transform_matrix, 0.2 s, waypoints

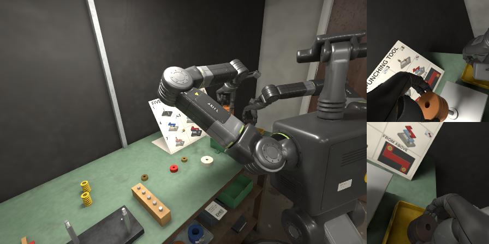R 510 -92 75, 1 0 -100, 99 13 1, 47, tips 14 14 124, 24 76 126, 6 76 125, -10 43 56, -22 42 51. L 443 95 222, 0 0 -100, -99 15 0, 47, tips 15 -15 125, 24 -77 126, 6 -77 126, -10 -43 56, -22 -42 51. Base. Camera -298 551 553, 87 -26 -42, -31 -95 -7
right matrix: -0.128 0.992 0.005 0.510 0.992 0.128 -0.001 -0.092 -0.002 0.005 -1.000 0.075; gripper: 0.047; thumb: 0.014 0.014 0.124; index: 0.024 0.076 0.126; middle: 0.006 0.076 0.125; ring: -0.010 0.043 0.056; little: -0.022 0.042 0.051
left matrix: -0.149 -0.989 -0.001 0.443 -0.989 0.149 0.005 0.095 -0.004 0.002 -1.000 0.222; gripper: 0.047; thumb: 0.015 -0.015 0.125; index: 0.024 -0.077 0.126; middle: 0.006 -0.077 0.126; ring: -0.010 -0.043 0.056; little: -0.022 -0.042 0.051
base: 0.000 0.000 0.000

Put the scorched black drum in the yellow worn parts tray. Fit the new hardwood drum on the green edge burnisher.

right matrix: -0.142 0.990 0.000 0.509 0.990 0.142 0.000 -0.089 0.000 0.000 -1.000 0.053; gripper: 0.032; thumb: 0.015 0.030 0.122; index: 0.023 0.068 0.125; middle: 0.006 0.069 0.124; ring: -0.011 0.043 0.056; little: -0.021 0.042 0.051
left matrix: -0.147 -0.989 0.002 0.443 -0.989 0.147 0.000 0.095 0.000 -0.002 -1.000 0.212; gripper: 0.032; thumb: 0.015 -0.030 0.122; index: 0.023 -0.070 0.125; middle: 0.006 -0.068 0.124; little: -0.021 -0.041 0.051
